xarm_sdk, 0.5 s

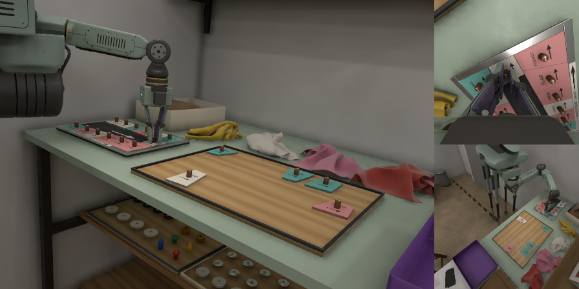R 602 206 39, 0 0 -100, -98 20 0, 11. Base. Camera 97 -746 319, 60 76 -26, 80 -60 9
arm.set_servo_cartesian([602.0, 206.0, 39.2, 179.7, 0.1, -101.4])
arm.set_gripper_position(74)
base.move(0.0, 0.0, 0.0)

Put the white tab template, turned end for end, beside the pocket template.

arm.set_servo_cartesian([603.0, 205.4, 38.6, 179.8, 0.1, -101.5])
arm.set_gripper_position(224)
